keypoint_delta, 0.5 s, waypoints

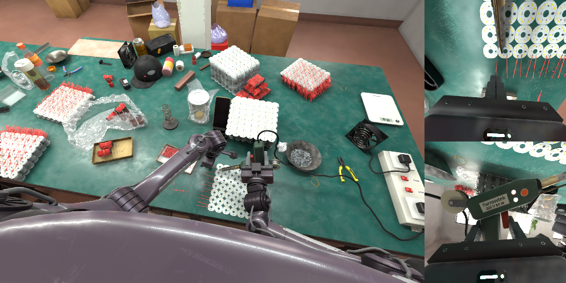R 178 672 354, 17 23 96, -96 26 11, 54. L -23 784 370, -16 99 5, -30 0 -95, 0. Base. Head 12 58. Camera 1566, 0 85 53, 100 0 0

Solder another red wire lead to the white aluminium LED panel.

R499499499491503502509498500 L499509492504500505501500496 B500500500 E500500
